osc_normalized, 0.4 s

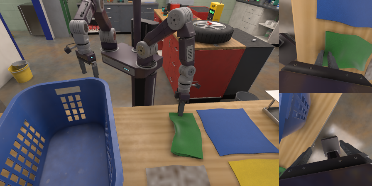R 404 45 1109, 0 0 -100, 0 -100 0, 110. L 150 526 922, 21 16 -96, 78 56 27, 17. Camera 779 731 1570, -60 -50 -63, -65 76 1

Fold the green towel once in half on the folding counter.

[0.000, 0.000, 0.000, 0.000, 0.000, 0.000, -1.00, 0.003, 0.008, 0.038, 0.000, 0.000, 0.000, 0.78]
